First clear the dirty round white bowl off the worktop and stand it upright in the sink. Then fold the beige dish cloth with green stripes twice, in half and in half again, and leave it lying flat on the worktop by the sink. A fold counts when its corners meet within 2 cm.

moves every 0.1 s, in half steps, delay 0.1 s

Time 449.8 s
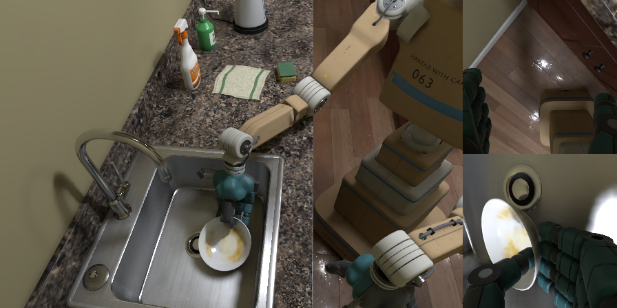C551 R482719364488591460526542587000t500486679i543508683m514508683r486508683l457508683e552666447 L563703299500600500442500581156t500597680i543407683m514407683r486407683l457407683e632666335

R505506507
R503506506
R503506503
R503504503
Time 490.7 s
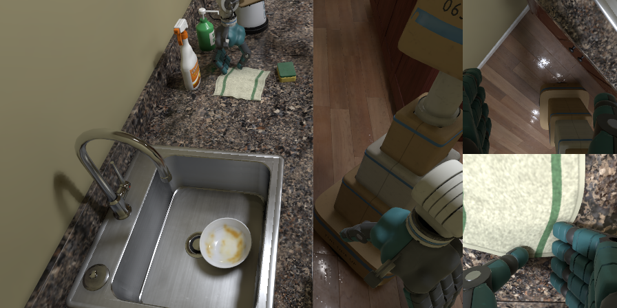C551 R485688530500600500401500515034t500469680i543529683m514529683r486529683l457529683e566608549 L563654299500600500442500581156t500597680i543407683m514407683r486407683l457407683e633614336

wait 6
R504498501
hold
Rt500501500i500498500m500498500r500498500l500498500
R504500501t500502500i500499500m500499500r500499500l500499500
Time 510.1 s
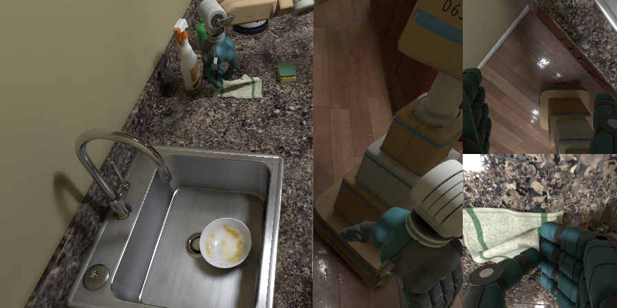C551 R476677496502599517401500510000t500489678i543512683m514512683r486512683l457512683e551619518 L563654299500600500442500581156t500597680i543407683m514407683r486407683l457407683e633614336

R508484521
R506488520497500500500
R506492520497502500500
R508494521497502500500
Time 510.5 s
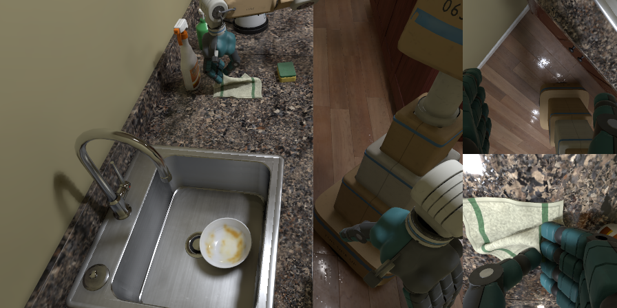C551 R477675500502599514401500511000t500489678i543512683m514512683r486512683l457512683e553616524 L563654299500600500442500581156t500597680i543407683m514407683r486407683l457407683e633614336

R507496522497500500500
R504498525497500500500
R504498525497500500500
R504496525496500502500
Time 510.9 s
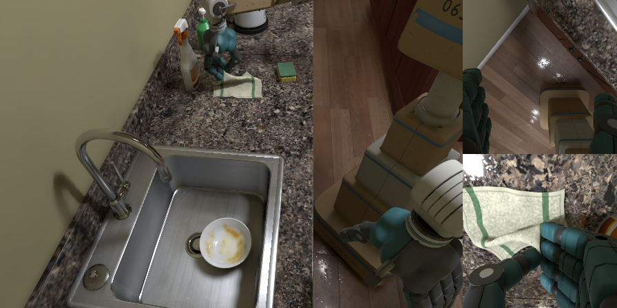C551 R477675505502599512401501511000t500489678i543512683m514512683r486512683l457512683e554614529 L563654299500600500442500581156t500597680i543407683m514407683r486407683l457407683e633614336

R505496524
R505496521
R503498514499500501500
R505500510
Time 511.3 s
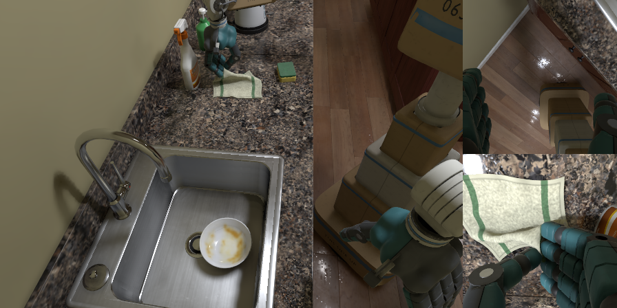C551 R478675510501599510401500511000t500489678i543512683m514512683r486512683l457512683e555612533 L563654299500600500442500581156t500597680i543407683m514407683r486407683l457407683e633614336

hold
hold
R504494501
hold
hold
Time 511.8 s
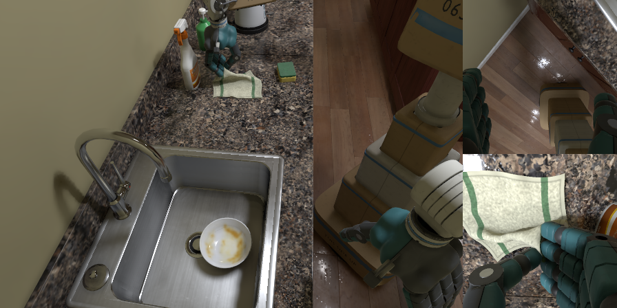C551 R478676511501599510401500511000t500489678i543512683m514512683r486512683l457512683e556612534 L563654299500600500442500581156t500597680i543407683m514407683r486407683l457407683e633614336

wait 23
R503496497
R503496494
R504498490
R504498487
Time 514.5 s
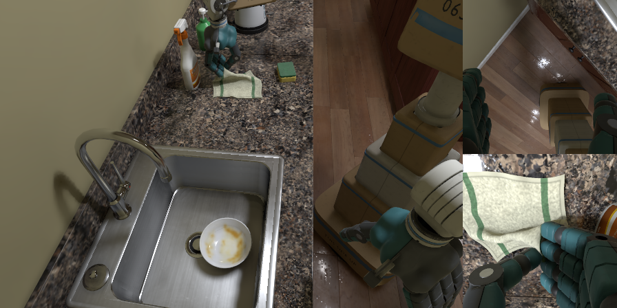C551 R478676511501600510401500511000t500489678i543512683m514512683r486512683l457512683e556612534 L563654299500600500442500581156t500597680i543407683m514407683r486407683l457407683e633614336

R504502484501498499500
R504504484
R504506484503500500500
R504504484
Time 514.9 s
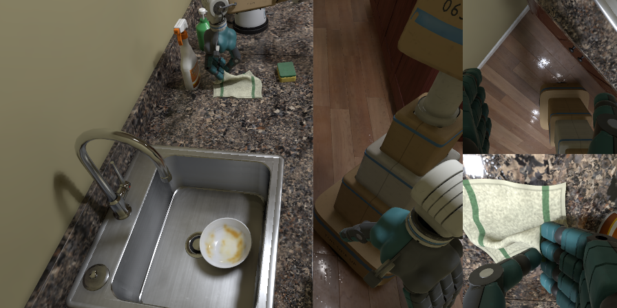C551 R477677507502599511401501510000t500489678i543512683m514512683r486512683l457512683e555614530 L563654299500600500442500581156t500597680i543407683m514407683r486407683l457407683e633614336

R504506487
R504506490
R504510490
R504512490
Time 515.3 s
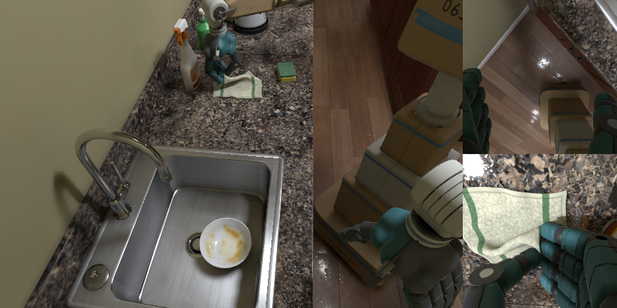C551 R477679505502599512401500511000t500489678i543512683m514512683r486512683l457512683e554616528 L563654299500600500442500581156t500597680i543407683m514407683r486407683l457407683e633614336

R505512491
R504508493
R504506496
R504502496
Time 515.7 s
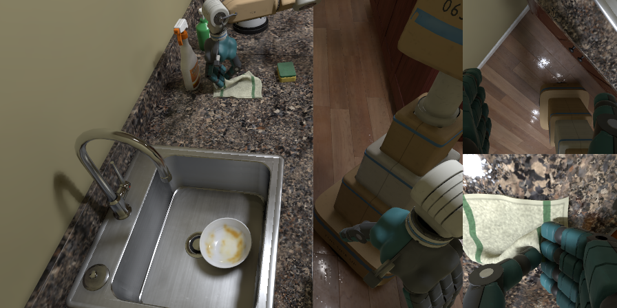C551 R478683503502599512401500511000t500489678i543512683m514512683r486512683l457512683e555618526 L563654299500600500442500581156t500597680i543407683m514407683r486407683l457407683e633614336

Rt500509496i500496498m500496498r500496498l500496498
R503496500t500499500i500501500m500501500r500501500l500501500
Rt500492503i500504501m500503501r500504501l500504501
Rt500491503m500504501
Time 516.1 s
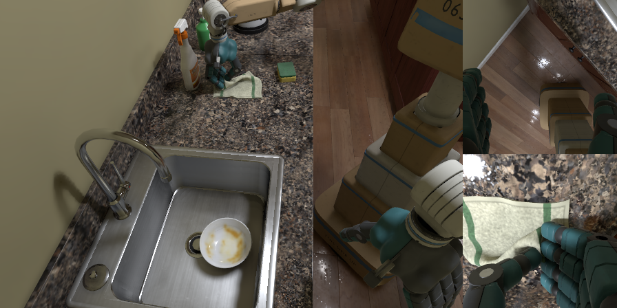C551 R478683502502599512401500510000t500489678i543513683m514513683r486513683l457513683e555619525 L563654299500600500442500581156t500597680i543407683m514407683r486407683l457407683e633614336

Rt500491503r500503501
Rt500492501i500502500m500503500r500503500l500502500
Rt500493500i500505500m500506500r500505500l500505500
Ri500505500m500505500r500505500l500505500
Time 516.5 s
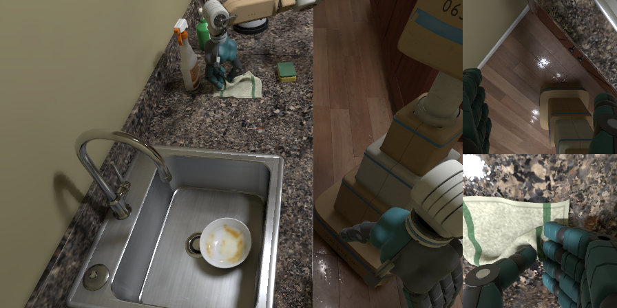C551 R478684502502599511401500510010t500481681i543516684m514516684r486516684l457516684e555619525 L563654299500600500442500581156t500597680i543407683m514407683r486407683l457407683e633614336

hold
hold
hold
Rt500497500i500503500m500503500r500503500l500503500
Rt500495500i500505500m500505500r500505500l500505500
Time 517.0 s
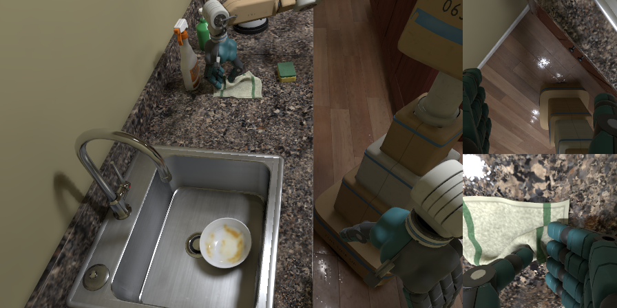C551 R478684502502599511401500510020t500475680i543522684m514522684r486522684l457522684e555619525 L563654299500600500442500581156t500597680i543407683m514407683r486407683l457407683e633614336

hold
hold
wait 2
Rt500497500i500502500m500502500r500502500l500502500
R503490500t500495500i500505500m500505500r500505500l500505500
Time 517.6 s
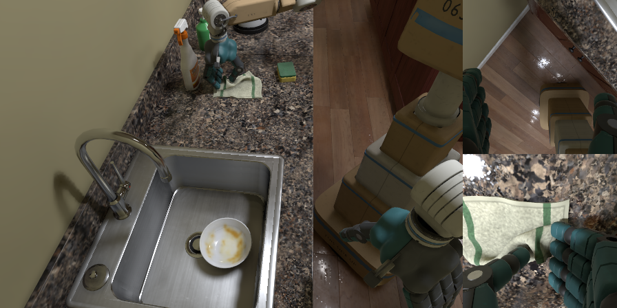C551 R478684502502599512401500510029t500471680i543526684m514526684r486526684l457526684e555619525 L563654299500600500442500581156t500597680i543407683m514407683r486407683l457407683e633614336

R501484501t500497500i500502500m500502500r500502500l500502500
R503476503t500493500i500506500m500506500r500506500l500506500
R504474501i500505500m500505500r500505500l500505500
R506480500
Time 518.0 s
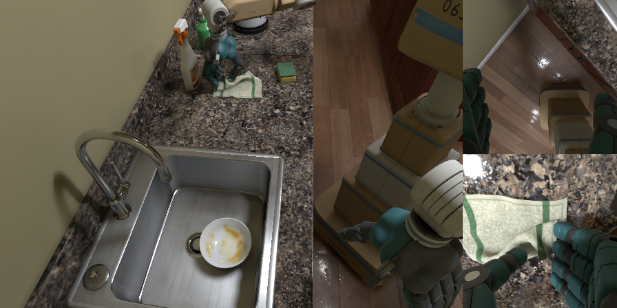C551 R477681503502599512401500510039t500466680i543531684m514531684r486531684l457531684e554618526 L563654299500600500442500581156t500597680i543407683m514407683r486407683l457407683e633614336

hold
hold
hold
hold
hold
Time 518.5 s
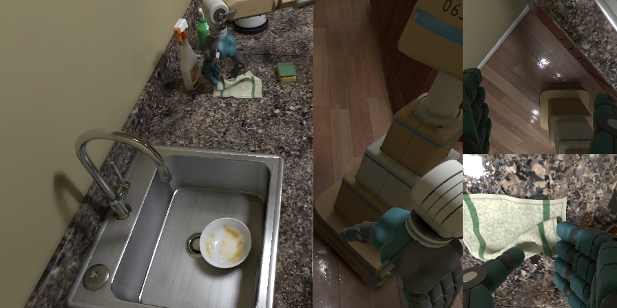C551 R478679502502599512401500510045t500463680i543534684m514534684r486534684l457534684e554617527 L563654299500600500442500581156t500597680i543407683m514407683r486407683l457407683e633614336

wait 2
R503488500500502500500
R503480500499506499500t500499500i500501500m500501500r500501500l500501500
R503472500497508497500
R504468501497512497500t500498500i500502500m500502500r500502500l500502500
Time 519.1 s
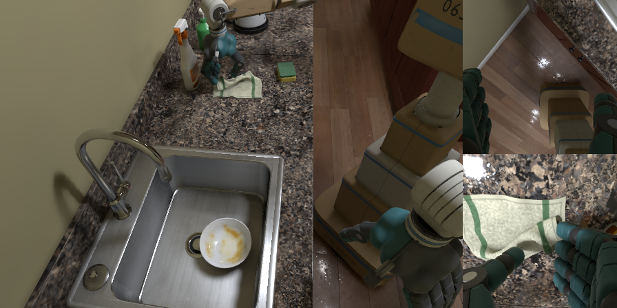C551 R477677502503599511401501513046t500463680i543534684m514534684r486534684l457534684e553615527 L563654299500600500442500581156t500597680i543407683m514407683r486407683l457407683e633614336

R507472501496520496500t500498500i500502500m500502500r500502500l500502500
R513480501493524493500t500498500
R521484503490526493500t500497500i500503500m500503500r500503500l500503500
R527484506490528493500i500502500m500502500r500502500l500502500
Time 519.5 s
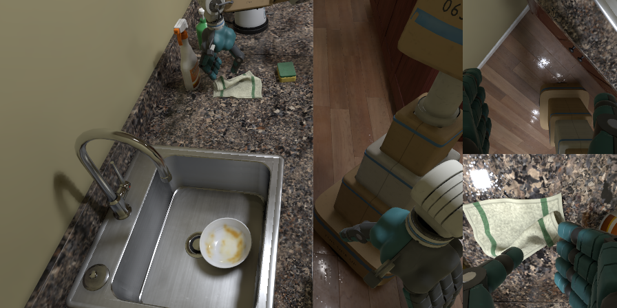C551 R478673502507600507403505525049t500461680i543536684m514536684r486536684l457536684e552612528 L563654299500600500442500581156t500597680i543407683m514407683r486407683l457407683e633614336

R532486510491528492500t500496500i500504500m500504500r500504500l500504500
R533490509491528492500t500498500i500502500m500502500r500502500l500502500
R531494507491528492500t500496500i500503500m500503500r500503500l500503500
R527496506490528493500t500497500
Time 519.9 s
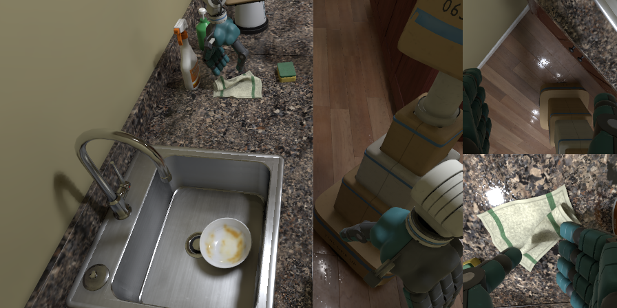C551 R484671504513599498411512545055t500459680i543539684m514539684r486539684l457539684e554609534 L563654299500600500442500581156t500597680i543407683m514407683r486407683l457407683e633614336

R524500506490528493500t500496500i500503500m500503500r500503500l500503500
R524504506491528492500i500502500m500502500r500502500l500502500
R524506506491528492500t500496500i500503500m500503500r500503500l500503500
R526508505490528493500t500497500
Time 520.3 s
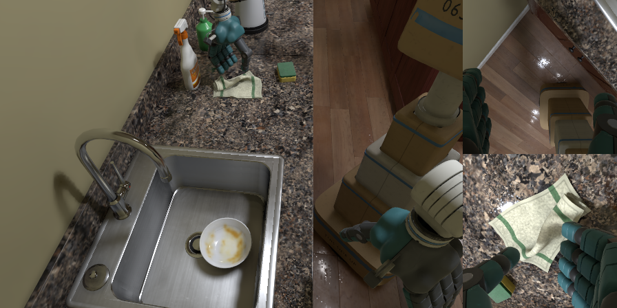C551 R489672505517598488424521561060t500456680i543542684m514542684r486542684l457542684e557607540 L563654299500600500442500581156t500597680i543407683m514407683r486407683l457407683e633614336

R523510505491526495500t500497500i500503500m500503500r500503500l500503500
R520510505493526493500
R517512505493524493500t500497500i500503500m500503500r500503500l500503500
R517514505491522495500
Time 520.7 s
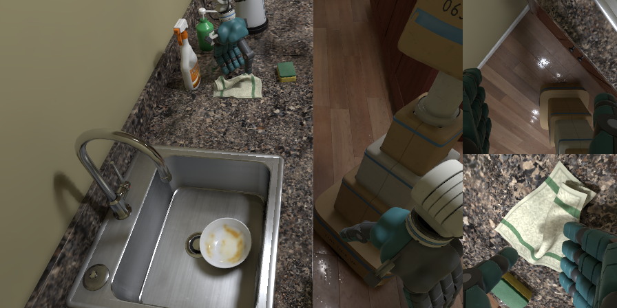C551 R494675505519596477441530575066t500453680i543544684m514544684r486544684l457544684e562606546 L563654299500600500442500581156t500597680i543407683m514407683r486407683l457407683e633614336

R516510504493516496500
R511504502497512497500t500498500
R507500501
hold
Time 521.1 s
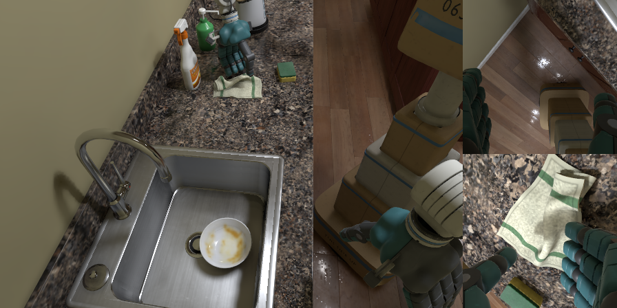C551 R496678506518594472450534580069t500451680i543546684m514546684r486546684l457546684e564606548 L563654299500600500442500581156t500597680i543407683m514407683r486407683l457407683e633614336

hold
hold
R503490497499502501500
R503486494499504501500
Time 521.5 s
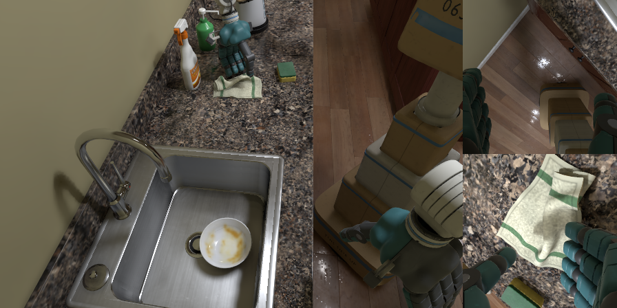C551 R496678506518594471451534580070t500451680i543546684m514546684r486546684l457546684e564606548 L563654299500600500442500581156t500597680i543407683m514407683r486407683l457407683e633614336

R501480493500506500500
R501478490500508500500
R499476486500508500500
R499478483499510501500
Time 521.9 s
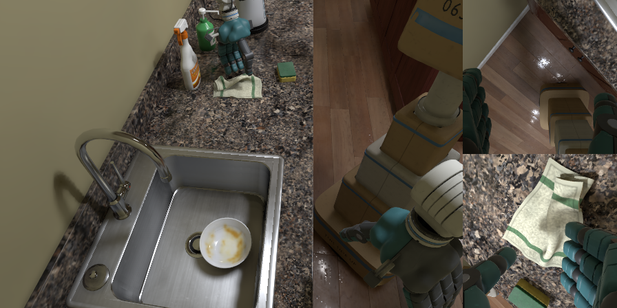C551 R495674504517594470456534583070t500451680i543546684m514546684r486546684l457546684e564604549 L563654299500600500442500581156t500597680i543407683m514407683r486407683l457407683e633614336

R494484480499512501500
R492492482500512500500
R492496479500512500500
R492500476499514501500
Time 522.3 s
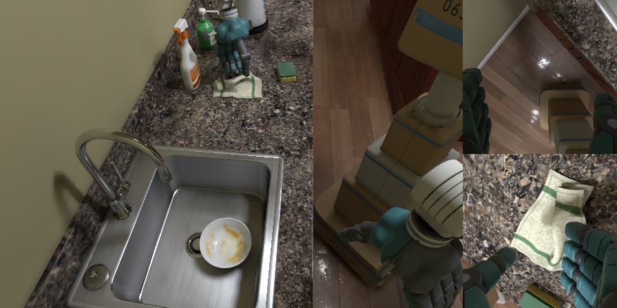C551 R493673500514594469462534586070t500451680i543546684m514546684r486546684l457546684e563604548 L563654299500600500442500581156t500597680i543407683m514407683r486407683l457407683e633614336

R493502478499512501500
R496502483501510501500
R495500487501508501500
R498500490500506500500
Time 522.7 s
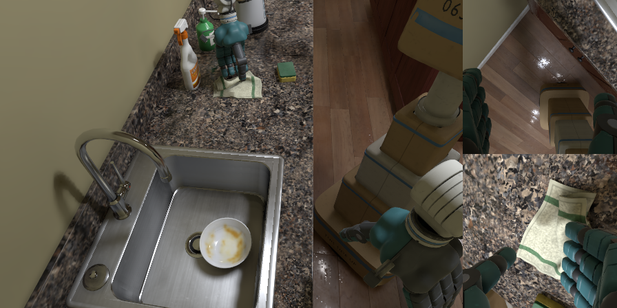C551 R491674495511594468470534589070t500451680i543546684m514546684r486546684l457546684e562606546 L563654299500600500442500581156t500597680i543407683m514407683r486407683l457407683e633614336

R500498494
hold
hold
hold
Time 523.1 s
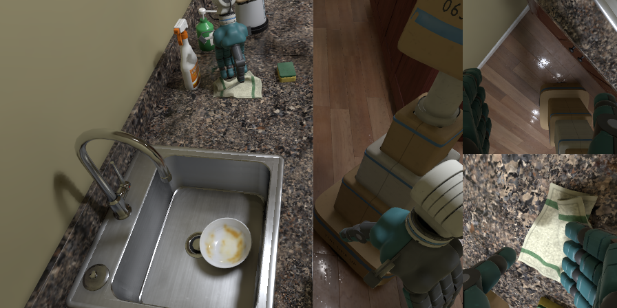C551 R490674494511594468471534590070t500451680i543546684m514546684r486546684l457546684e562608545 L563654299500600500442500581156t500597680i543407683m514407683r486407683l457407683e633614336

R504496501
R504500501
R504504501
R503506500
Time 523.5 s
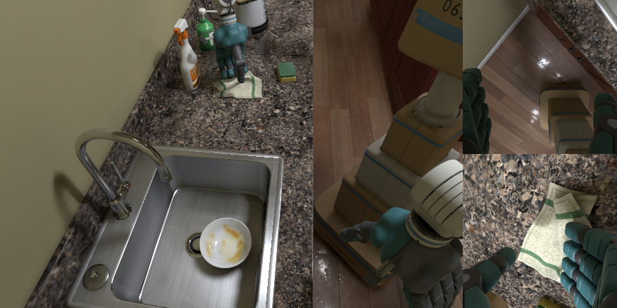C551 R490675495511594468471534590070t500451680i543546684m514546684r486546684l457546684e562608545 L563654299500600500442500581156t500597680i543407683m514407683r486407683l457407683e633614336

R503506500
R504506498
R504506501
R504504501
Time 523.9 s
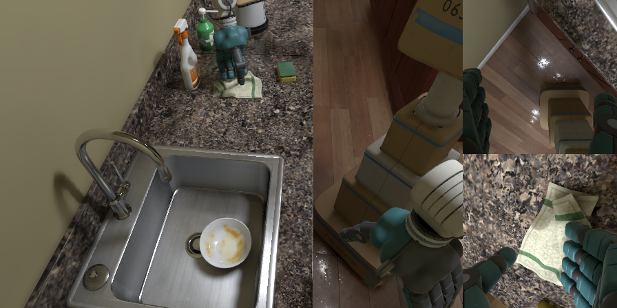C551 R490677494511594467471534589070t500451680i543546684m514546684r486546684l457546684e562609544 L563654299500600500442500581156t500597680i543407683m514407683r486407683l457407683e633614336

R503504503
R504506501
R504506501
R504506501500502503500
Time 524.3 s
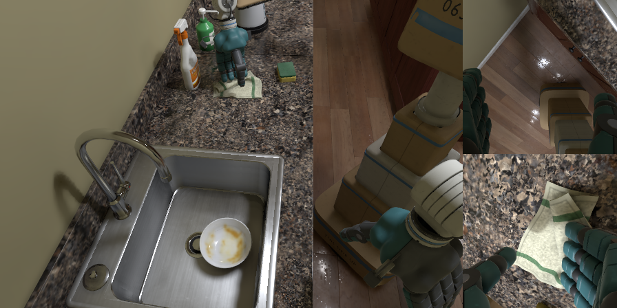C551 R490679495511594467471534589070t500451680i543546684m514546684r486546684l457546684e562610543 L563654299500600500442500581156t500597680i543407683m514407683r486407683l457407683e633614336

R506506500
R506506500
R504504498
R503504500
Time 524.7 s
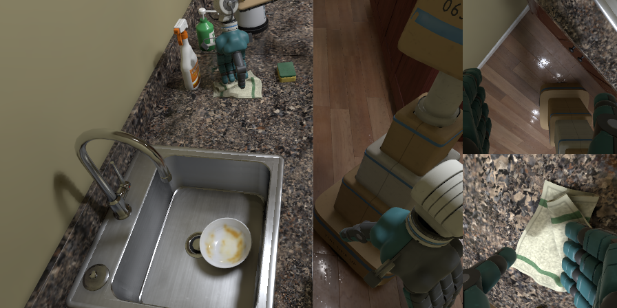C551 R490682495509594467472534590070t500451680i543546684m514546684r486546684l457546684e563611544 L563654299500600500442500581156t500597680i543407683m514407683r486407683l457407683e633614336

R503504500
R503506500
R503494500
hold
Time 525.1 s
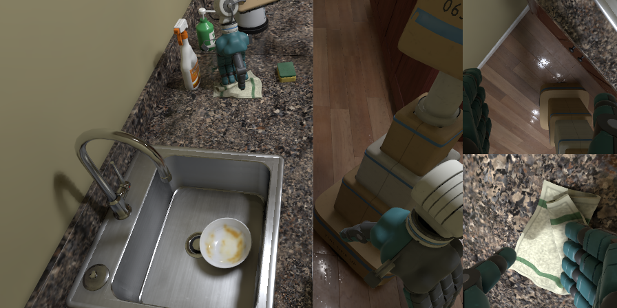C551 R490683495509594468472534590069t500451680i543546684m514546684r486546684l457546684e563612543 L563654299500600500442500581156t500597680i543407683m514407683r486407683l457407683e633614336

hold
Rm500501500r500501500
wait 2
R504496498
R507496495
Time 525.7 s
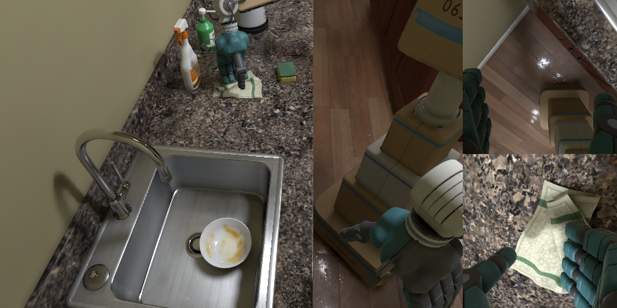C551 R490682495509594468472534590070t500451680i543546684m514546684r486546684l457546684e563612543 L563654299500600500442500581156t500597680i543407683m514407683r486407683l457407683e633614336

R508496491r500502500
R507496487m500501499
R505496486
R506496484r500501499
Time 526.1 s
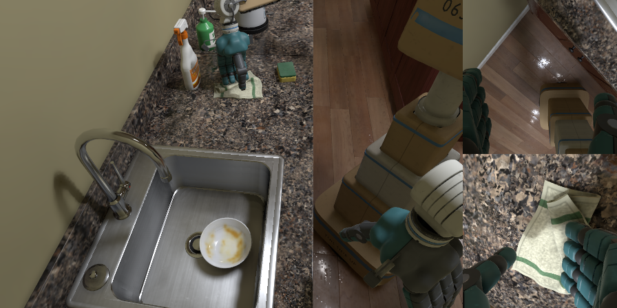C551 R491682493509594468472534590070t500451680i543547684m514547684r486547684l457547684e564613542 L563654299500600500442500581156t500597680i543407683m514407683r486407683l457407683e633614336

R508498483
R508496483
R509496484
R508494486m500501500r500501500
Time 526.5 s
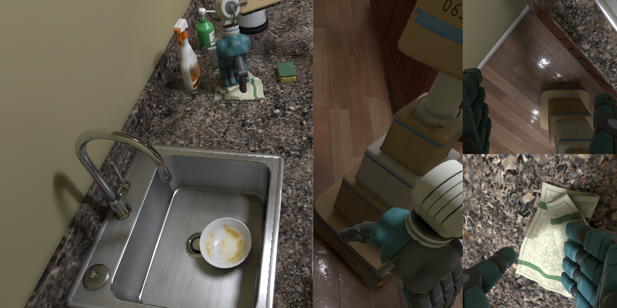C551 R492682490509594468472534590070t500451680i543547683m514547683r486547683l457547683e564614542 L563654299500600500442500581156t500597680i543407683m514407683r486407683l457407683e633614336

R508496486m500501500
R508496486m500500501
R509496487m500499500
R508496488r500500499
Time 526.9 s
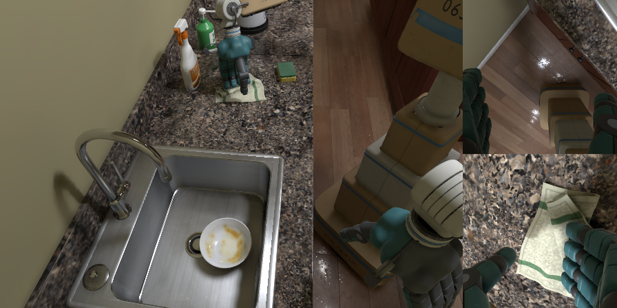C551 R493682486509594468472534590071t500451680i543547683m514547683r486547683l457547683e564615541 L563654299500600500442500581156t500597680i543407683m514407683r486407683l457407683e633614336

Rr500500499
hold
hold
R503492500
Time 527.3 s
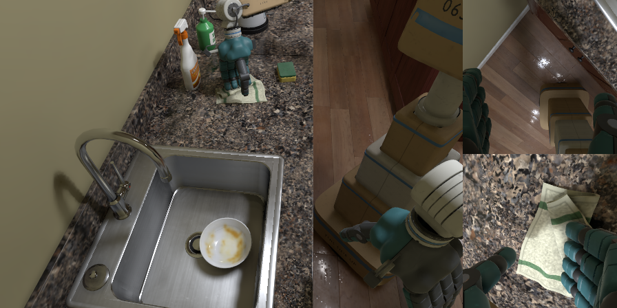C551 R493682485509594468472534590070t500451680i543547683m514547683r486547683l457547683e564616540 L563654299500600500442500581156t500597680i543407683m514407683r486407683l457407683e633614336

R503486500r500499500
R504486498
R507488495
R508492491
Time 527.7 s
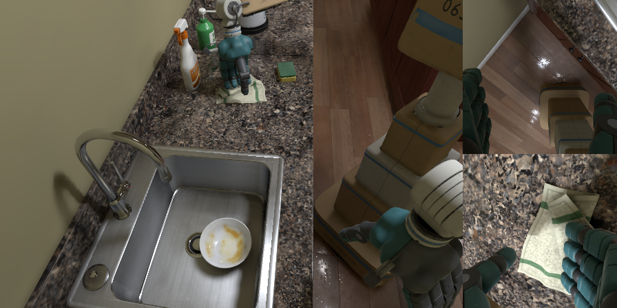C551 R493681484509594467472534590070t500451680i543546683m514546683r486546683l457546683e564615541 L563654299500600500442500581156t500597680i543407683m514407683r486407683l457407683e633614336

R508494488
R508494486
R508494486
R508494486
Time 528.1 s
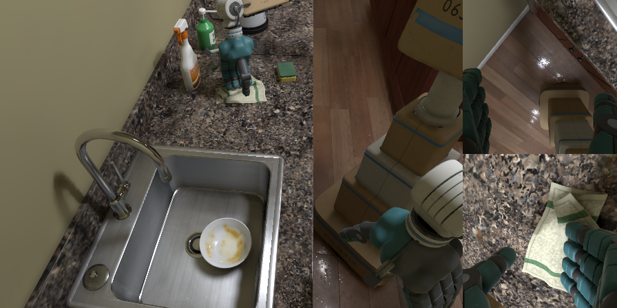C551 R495680481509594468472534590070t500451680i543546684m514546684r486546684l457546684e564616540 L563654299500600500442500581156t500597680i543407683m514407683r486407683l457407683e633614336

R508496483
R508496483
R509496484
R508496486
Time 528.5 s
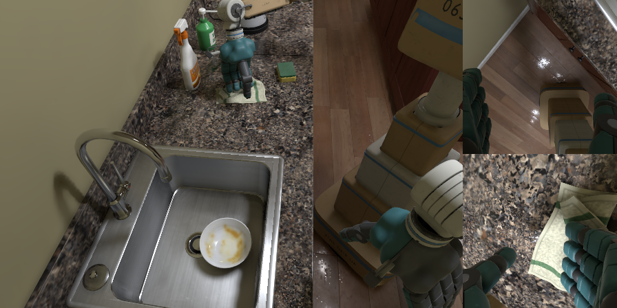C551 R495680478509594467472534590070t500451680i543546684m514546684r486546684l457546684e564617539 L563654299500600500442500581156t500597680i543407683m514407683r486407683l457407683e633614336

R508498486
R508498486
R508496486
R507494487
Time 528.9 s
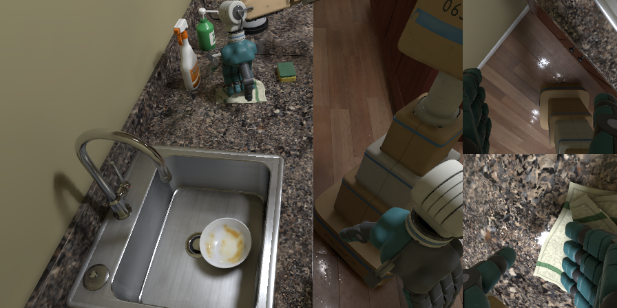C551 R496680475509594467472534590070t500451680i543546684m514546684r486546684l457546684e564619537 L563654299500600500442500581156t500597680i543407683m514407683r486407683l457407683e633614336

R507494490
R507496493
hold
hold
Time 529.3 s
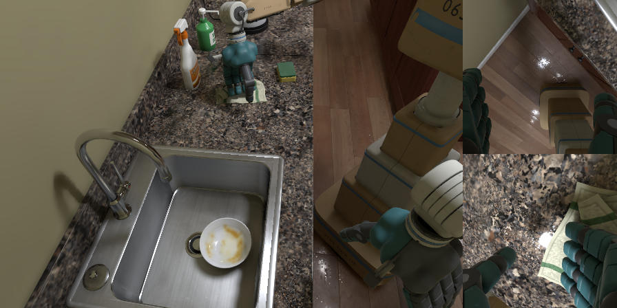C551 R497680473509594467472534590070t500451680i543546684m514546684r486546684l457546684e564620536 L563654299500600500442500581156t500597680i543407683m514407683r486407683l457407683e633614336

hold
R506488505501498501500t500501500i500499500m500499500r500499500l500499500
R507480510504494501500t500503500i500497500m500497500r500497500l500497500
R512472517509492502500t500502500i500499500m500499500r500499500l500499500
R517466523511490502500t500507500i500497500m500497500r500497500l500497500
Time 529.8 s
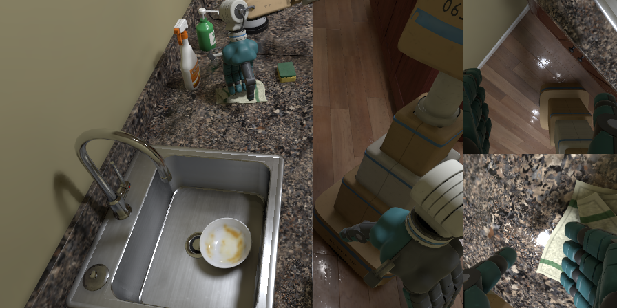C551 R498678474510595470469532590068t500452680i543545684m514545684r486545684l457545684e564619537 L563654299500600500442500581156t500597680i543407683m514407683r486407683l457407683e633614336

R521472530513488504500t500504500i500495500m500495500r500495500l500495500
R523484537514486505500t500505500
R521494542513486507500t500505500i500495500m500495500r500495500l500495500
R520496543513486507500t500505500i500495500m500495500r500495500l500495500
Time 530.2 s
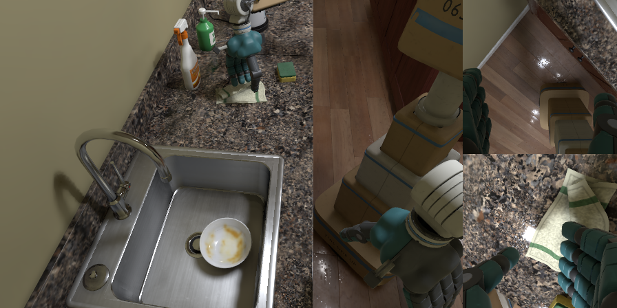C551 R502674482508598480460521589059t500456680i543541684m514541684r486541684l457541684e564615542 L563654299500600500442500581156t500597680i543407683m514407683r486407683l457407683e633614336

R519498547513486507500t500505500i500495500m500495500r500495500l500495500
R518500552513486507500t500505500i500495500m500495500r500495500l500495500
R518502557512486505500t500505500i500495500m500495500r500495500l500495500
R518502560510486507500t500505500i500495500m500495500r500495500l500495500
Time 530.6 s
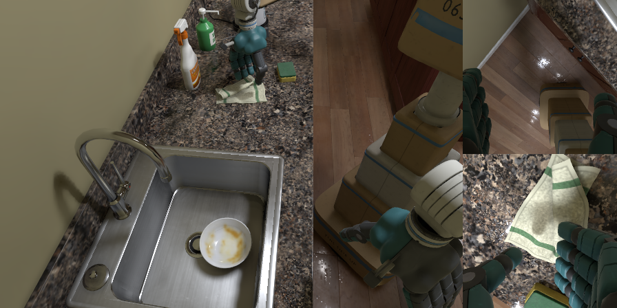C551 R505675492505599490449511586049t500461680i543535684m514535684r486535684l457535684e568610549 L563654299500600500442500581156t500597680i543407683m514407683r486407683l457407683e633614336

R517504559510488507500t500505500i500495500m500495500r500495500l500495500
R515504552510490507500t500505500i500495500m500495500r500495500l500495500
R511504538507492504500t500505500
R508502527506494503500t500504499
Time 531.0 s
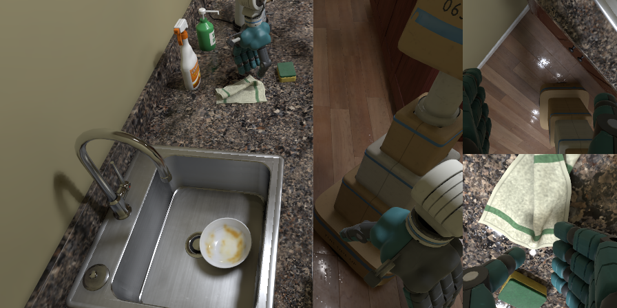C551 R508677505501600498441502581037t500466680i543529684m514529684r486529684l457529684e573601558 L563654299500600500442500581156t500597680i543407683m514407683r486407683l457407683e633614336

R505500515t500508498i500497499m500497499r500497499l500497499
Rt500501500i500499500m500499500r500499500l500499500
Rt500503500i500498500m500498500r500498500l500498500
Rt500499500i500501500m500501500r500501500l500501500
Rt500499500
R499500501i500501500m500501500r500501500l500501500
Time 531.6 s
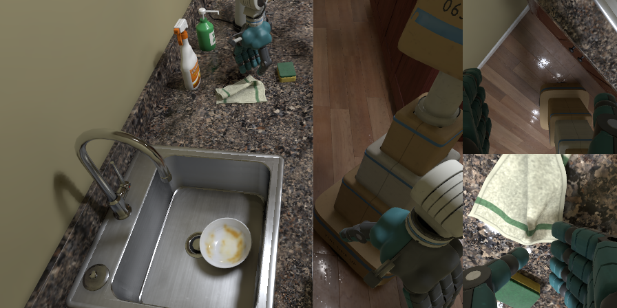C551 R508677507500600500440500580031t500470680i543527683m514527683r486527683l457527683e574600558 L563654299500600500442500581156t500597680i543407683m514407683r486407683l457407683e633614336

R496506502
R497510503
R497510503
R496510504
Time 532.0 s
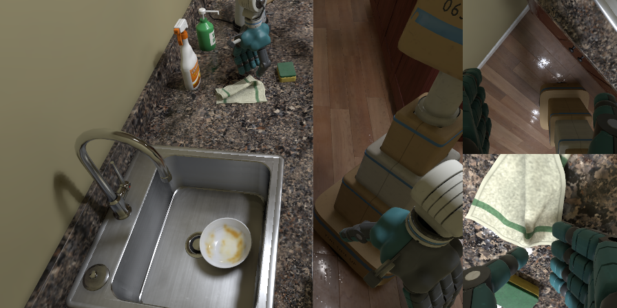C551 R507679507500600500440500580033t500469680i543528683m514528683r486528683l457528683e574603557 L563654299500600500442500581156t500597680i543407683m514407683r486407683l457407683e633614336

R497510503
R499508504
R499508504
hold
